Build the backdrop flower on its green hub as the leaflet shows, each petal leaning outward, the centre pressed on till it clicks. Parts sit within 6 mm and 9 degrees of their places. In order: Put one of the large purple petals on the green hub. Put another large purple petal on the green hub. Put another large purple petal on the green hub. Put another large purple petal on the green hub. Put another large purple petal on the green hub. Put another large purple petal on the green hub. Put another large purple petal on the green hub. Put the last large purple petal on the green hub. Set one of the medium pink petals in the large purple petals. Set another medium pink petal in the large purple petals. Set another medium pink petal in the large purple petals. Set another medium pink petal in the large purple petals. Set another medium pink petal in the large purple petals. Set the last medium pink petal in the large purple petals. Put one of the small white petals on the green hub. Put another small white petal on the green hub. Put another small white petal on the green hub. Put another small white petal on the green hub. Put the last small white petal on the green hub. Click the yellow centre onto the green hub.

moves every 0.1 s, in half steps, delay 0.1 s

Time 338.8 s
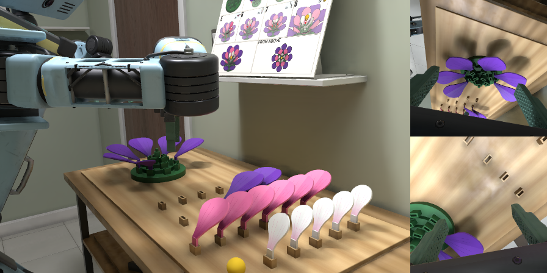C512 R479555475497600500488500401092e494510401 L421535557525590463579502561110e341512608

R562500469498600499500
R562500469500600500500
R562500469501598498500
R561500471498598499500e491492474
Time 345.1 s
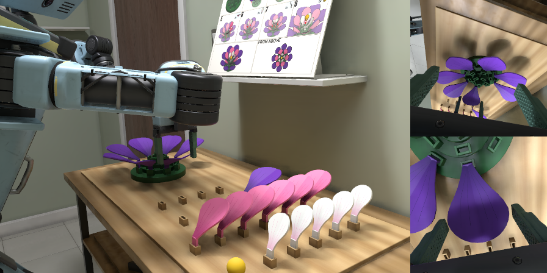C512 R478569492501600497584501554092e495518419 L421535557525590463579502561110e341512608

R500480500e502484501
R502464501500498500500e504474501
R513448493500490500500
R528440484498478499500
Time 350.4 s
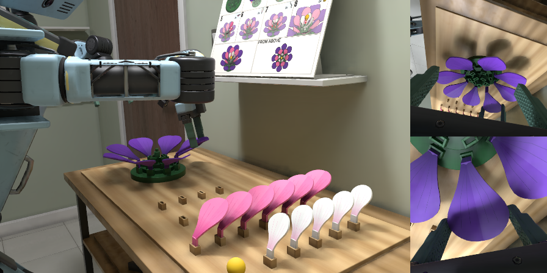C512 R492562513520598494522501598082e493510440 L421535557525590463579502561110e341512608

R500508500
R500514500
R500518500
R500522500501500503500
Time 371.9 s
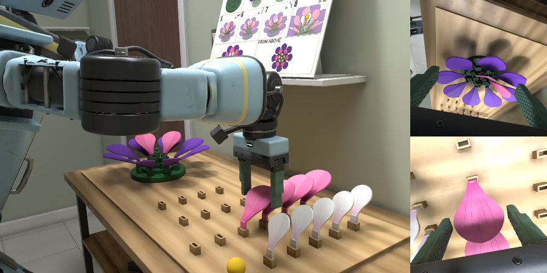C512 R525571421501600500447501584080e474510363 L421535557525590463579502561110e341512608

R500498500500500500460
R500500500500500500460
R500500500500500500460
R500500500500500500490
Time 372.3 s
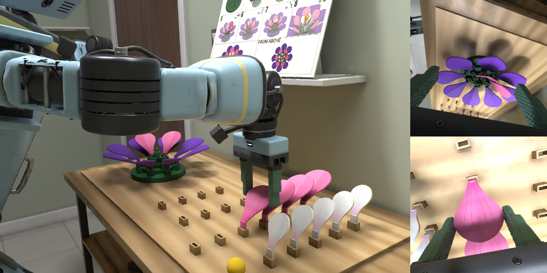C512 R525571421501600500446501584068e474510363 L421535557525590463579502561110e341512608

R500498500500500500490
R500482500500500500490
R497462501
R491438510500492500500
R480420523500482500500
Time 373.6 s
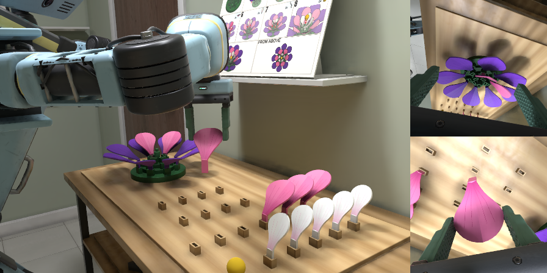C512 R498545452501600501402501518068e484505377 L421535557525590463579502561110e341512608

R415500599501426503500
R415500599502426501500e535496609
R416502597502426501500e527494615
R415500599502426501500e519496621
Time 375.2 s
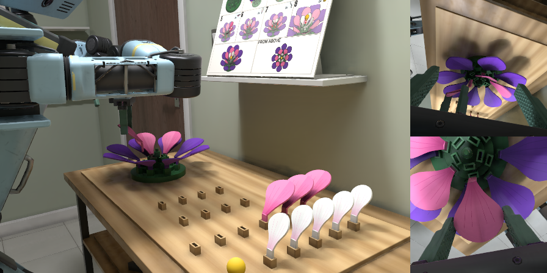C512 R438553519496600499504500400068e486509458 L421535557525590463579502561110e341512608

R501516498
hold
hold
hold
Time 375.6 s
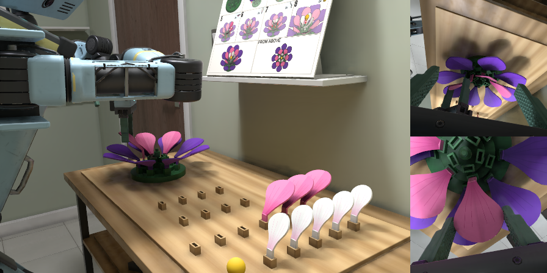C512 R439558519497600499504500400068e486511457 L421535557525590463579502561110e341512608

R500502500499500502500
R500506500
R502512501
R500518500
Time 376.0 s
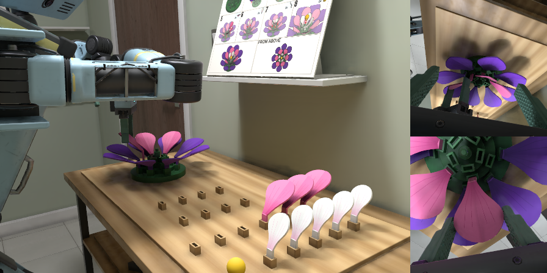C512 R439559519496600499504499400068e486512457 L421535557525590463579502561110e341512608

R500522500501500498500
R498524499
R498516499
hold
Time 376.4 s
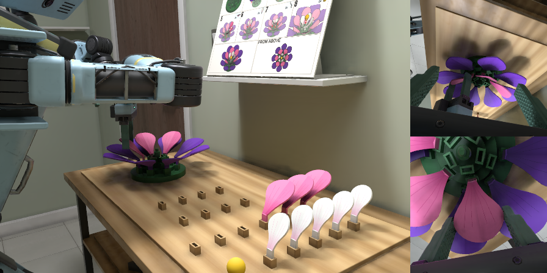C512 R438563519497600499504500400068e486514457 L421535557525590463579502561110e341512608

hold
R500500500500500500514
R500500500500500500512
hold
hold
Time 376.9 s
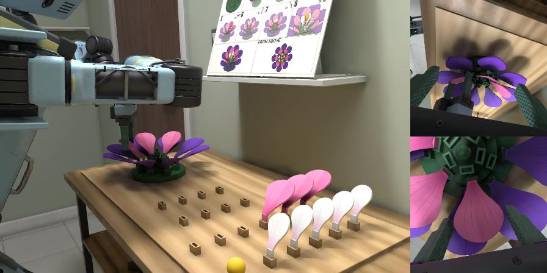C512 R438564519497600499504500400080e486514457 L421535557525590463579502561110e341512608

R500498500
R500488500
R500476500
R503466499500502500500
R509462492500506500500
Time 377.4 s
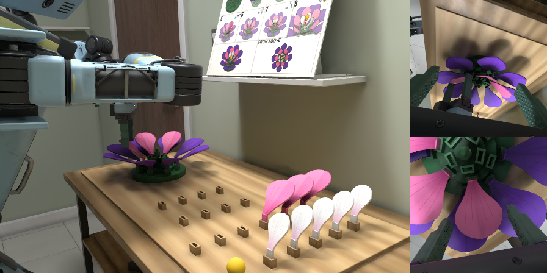C512 R439561519497600500504500400080e486513457 L421535557525590463579502561110e341512608

R524472476500518500500
R542486459500534500500
R567496439500550500500e532494416
R584500423498562499500e532494395
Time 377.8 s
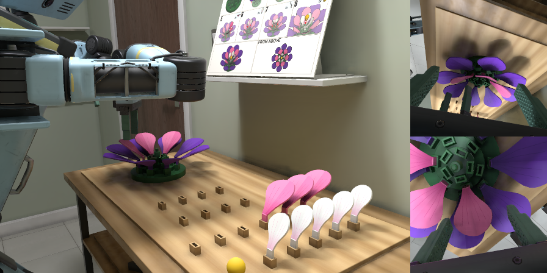C512 R444555514497600500490500401080e489510451 L421535557525590463579502561110e341512608

R591500415498570499500e529498379
R594500412500574500500e518500374
R597500411500574500500
R594500412498572499500
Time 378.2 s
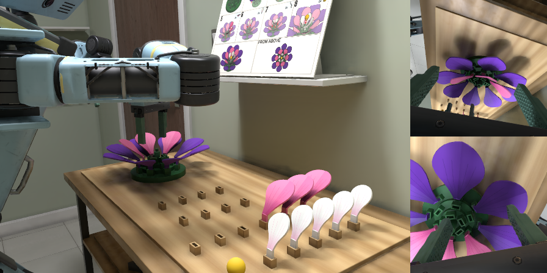C512 R464555496497600502441500419080e495510425 L421535557525590463579502561110e341512608

R594500412498572499500
R597500411498574499500
R595500410498572499500e476492402
R595500410498572499500e472490414
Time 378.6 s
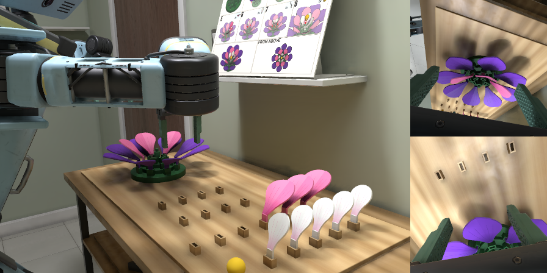C512 R485555476499600502407500463080e493510399 L421535557525590463579502561110e341512608

R594500412498574499500e470494422
R597500411498574499500e471494437
R594500412498572499500
R595500410498572499500
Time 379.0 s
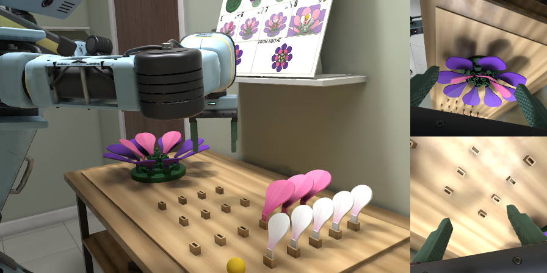C512 R506555457500600502402499519080e487508381 L421535557525590463579502561110e341512608

R595500410498572499500
R591500415498570499500
R579500428498560499500
R562502442501548498500
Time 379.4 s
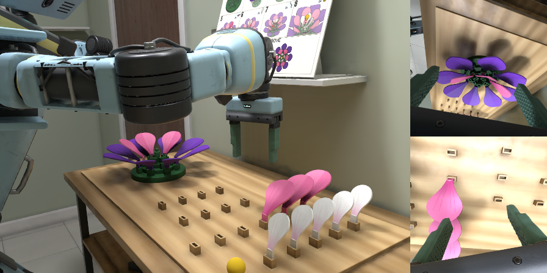C512 R527555437500600501427500568080e483508374 L421535557525590463579502561110e341512608

R538516466501530498500
R520532483498514499500e500502500
R508552496498504499500e500504500
R502562501
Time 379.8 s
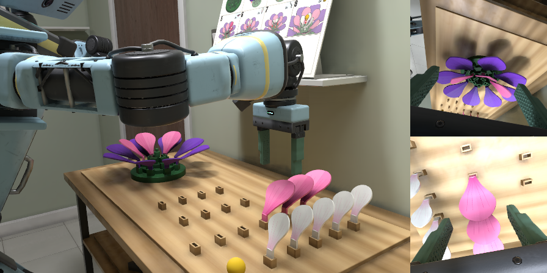C512 R536559428500600500446500584080e482509373 L421535557525590463579502561110e341512608

R500556500
R500540500
R500522500
hold
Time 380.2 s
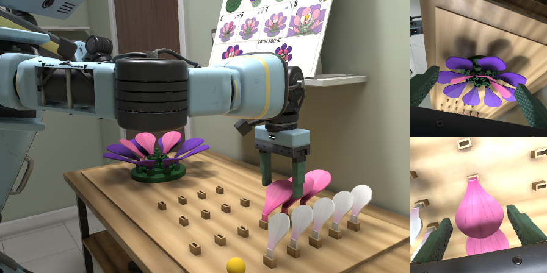C512 R537570428501600500446500584080e482511373 L421535557525590463579502561110e341512608

hold
hold
R499500502500500500460
R499500502500500500460
R500500500500500500460
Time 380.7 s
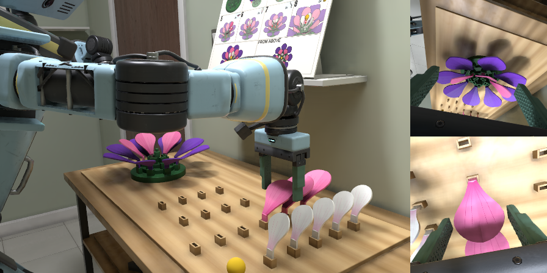C512 R537571428501600500446501584077e482512373 L421535557525590463579502561110e341512608

R500500500500500500490
R500490500500500500490
R501472498500500500490
R498448499
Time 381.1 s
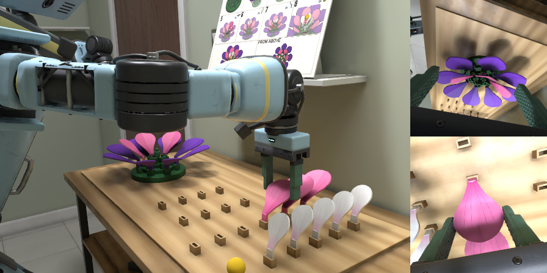C512 R537570428501600500446501584068e482511373 L421535557525590463579502561110e341512608

R497426501500496500500
R488418511500484500500
R473418525500466500500
R454434540500444500500
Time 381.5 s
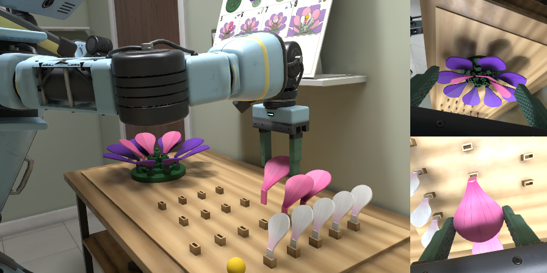C512 R536556429501600500442500581068e482508373 L421535557525590463579502561110e341512608

R435460555500422500500e503486505
R425480567500408500500e509490513
R420494569500404500500e511496518
R418500569499402502500e515502526
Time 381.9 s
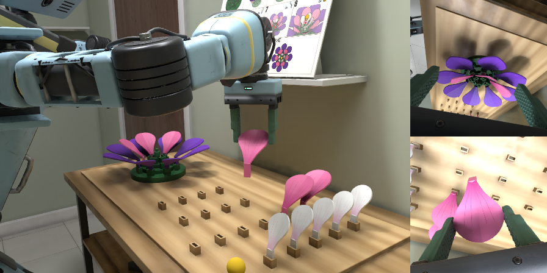C512 R522545441501600501408501538068e483505375 L421535557525590463579502561110e341512608

R420500569502400501500e516502528
R420502569502400501500e520502538
R417500571501400503500e523500547
R420500569501402503500e524502551
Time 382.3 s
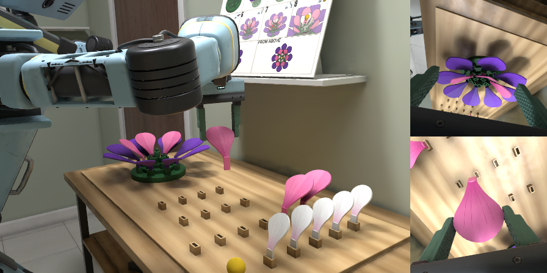C512 R504545456500600502407501463068e487506381 L421535557525590463579502561110e341512608

R418502569502402501500e524502558
R418500569502402501500e524502570
R418500569500400500500e524502579
R418500569499400502500e521502588
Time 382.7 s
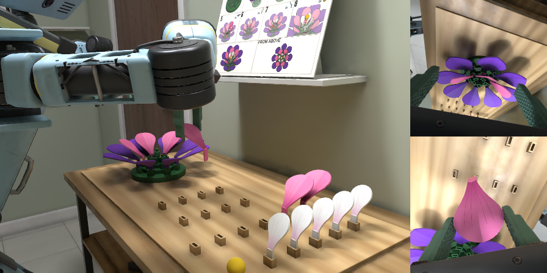C512 R486545471498600502458501409068e492506395 L421535557525590463579502561110e341512608

R418500569501400503500e515500593
R421500568501402503500
R421500568502402501500
R423508566499406502500
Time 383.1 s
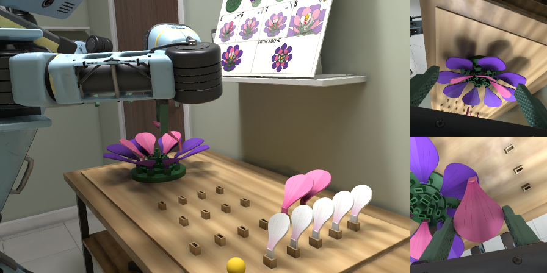C512 R468545486496600499533500406068e496506415 L421535557525590463579502561110e341512608

R432518558499416502500
R446532546502432501500e489514570
R463544531502456501500
R480546517500476500500
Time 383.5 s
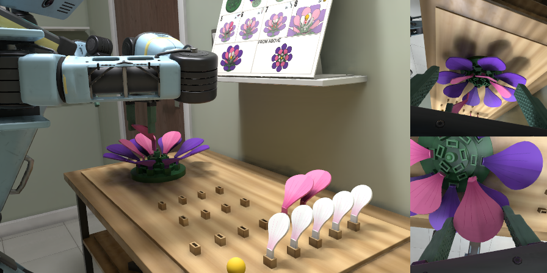C512 R453549499497600496583501444068e494509436 L421535557525590463579502561110e341512608

R494538506500490500500
R500522500
hold
R500502500
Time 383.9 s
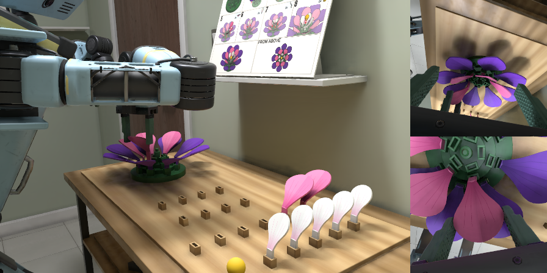C512 R450557501497600496589501454068e493513439 L421535557525590463579502561110e341512608

hold
hold
R500504500
R500508500
R500514500
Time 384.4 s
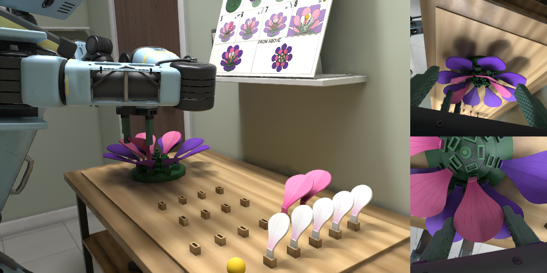C512 R450558501497600496589501454068e493514439 L421535557525590463579502561110e341512608

R501518498
R501522498501500498500
R500522500503500499500
R498514499
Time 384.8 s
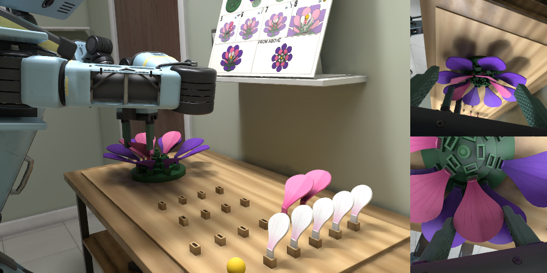C512 R450562501498600496589500454068e493516438 L421535557525590463579502561110e341512608

hold
hold
hold
R500500500500500500514
R500500500500500500512
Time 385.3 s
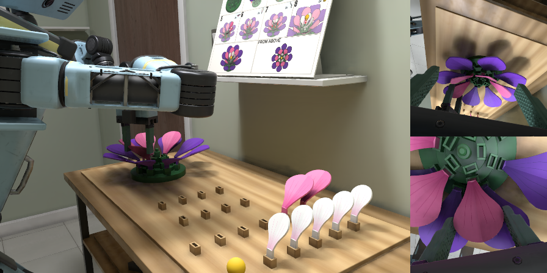C512 R450564501498600497589501454068e493517438 L421535557525590463579502561110e341512608

hold
hold
R500494500
R500482500
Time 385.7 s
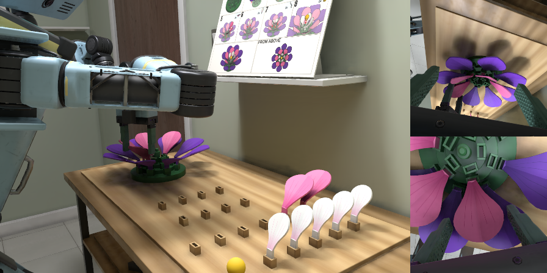C512 R450564501498600497589501454080e493517438 L421535557525590463579502561110e341512608

R502470501500502500500
R503462497500504500500
R514466490500516500500
R532480478500534500500
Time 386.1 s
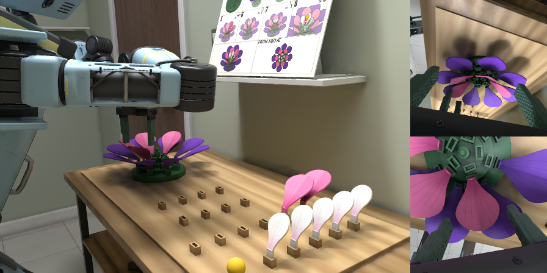C512 R451557500498600498587501451080e493514438 L421535557525590463579502561110e341512608

R552492466499556502500
R572498451497578501500e511494416
R585500442497590501500e507490404
R588500439499596502500
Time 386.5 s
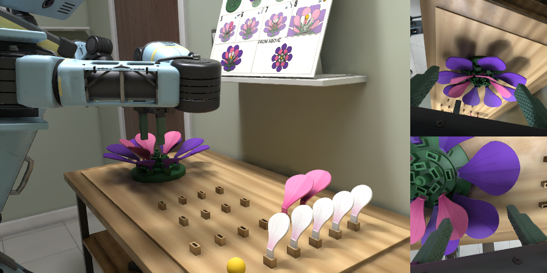C512 R464555492496600498554501416080e495512425 L421535557525590463579502561110e341512608

R590500440499598502500
R592500438499600502500
R592500438499600502500
R590500440499598502500e481492425
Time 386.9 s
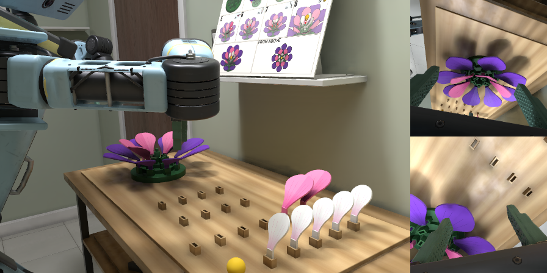C512 R484555478494600502481501402080e494512403 L421535557525590463579502561110e341512608

R592500440499600502500e479490431
R592500438501600503500e478494441
R592500438501600503500e480498450
R592500438502598501500e483496461
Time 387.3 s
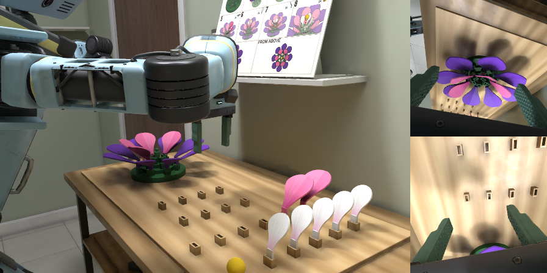C512 R504555465495600507418500443080e490511388 L421535557525590463579502561110e341512608

R594500439502598501500e485496468
R594500439503600499500e489492476
R592500438501598498500
R595498437501600498500
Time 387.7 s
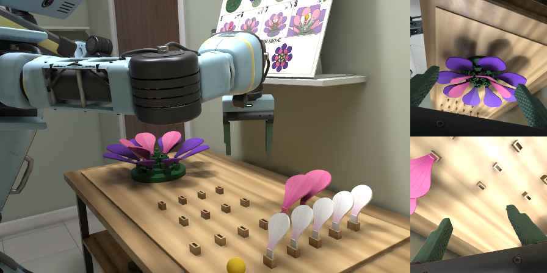C512 R525555451501600509401500516080e486509380 L421535557525590463579502561110e341512608

R590498440503594499500
R580502445503586499500
R564510457501568498500
R542524473501544498500
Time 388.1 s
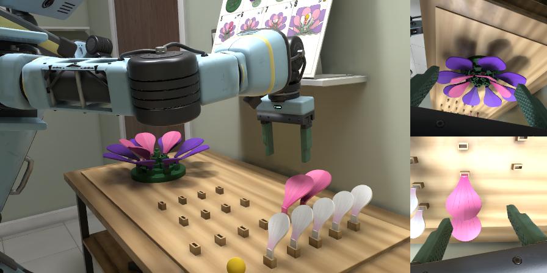C512 R544555438508599507434500575080e486510380 L421535557525590463579502561110e341512608

R521542486499524497500
R508558494
R502560501e498512499
R499550502
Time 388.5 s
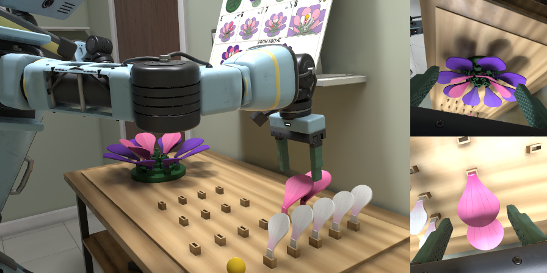C512 R548565435510599505447501585080e486513380 L421535557525590463579502561110e341512608

R499530502
R498512499
R500502500
hold
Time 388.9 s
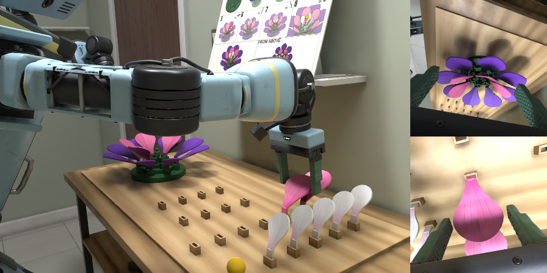C512 R548571436510599505446501584080e486514380 L421535557525590463579502561110e341512608

hold
R500500500502500501460
R500500500502500501460
R500500500500500500460
R500500500500500500490
